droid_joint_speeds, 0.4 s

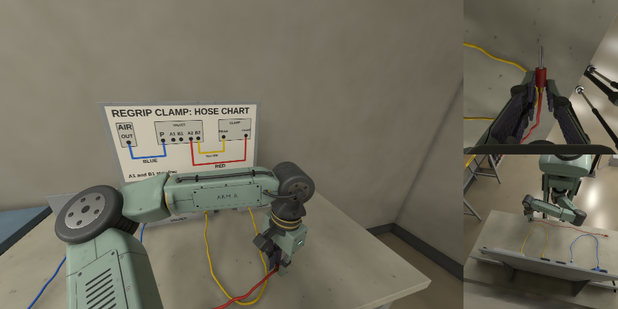R joints -33 111 66 128 -121 -94 -30, 484 -204 89, 0 0 -100, -94 -34 0, 15. Torso joints 580. Base. Camera 246 -22 499, 91 -22 -35, -24 -97 0

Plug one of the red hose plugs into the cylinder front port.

[0.52, 0.06, 0.38, -0.80, 0.22, -0.05, -0.73, 1.00, 0.000, 0.000, 0.000, 0.000]
